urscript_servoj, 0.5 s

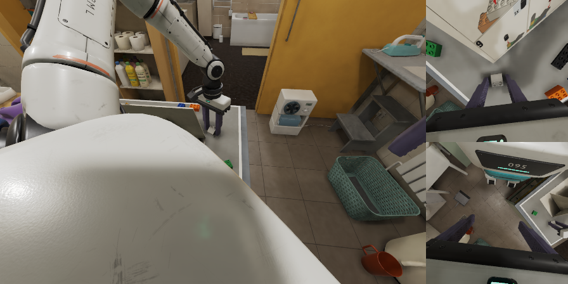R joints 121 14 -66 94 -54 115 -85, 303 -31 392, 0 0 -100, 1 100 0, 128. L joints -35 131 -6 104 124 -42 27, 391 454 28, 0 0 -100, -28 96 0, 48. Torso joints 403. Base. Head 54 49. Camera 115 64 490, 38 54 -75, 81 -58 0
servoj([2.1082, 0.2461, -1.1530, 1.6349, -0.9500, 2.0106, -1.4868]) # right
rq_move(0) # right
servoj([-0.6108, 2.2931, -0.1001, 1.8171, 2.1631, -0.7289, 0.4636]) # left
rq_move(159) # left
set_torso([0.403])
set_base([0.000, 0.000, 0.0000])
set_head([0.9506, 0.8508])

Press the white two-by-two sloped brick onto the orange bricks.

servoj([-0.5959, 2.2933, -0.1033, 1.8204, 2.1651, -0.7387, 0.4624]) # left
rq_move(255) # left
set_base([0.000, 0.000, 0.0001])
set_head([0.9483, 0.8506])
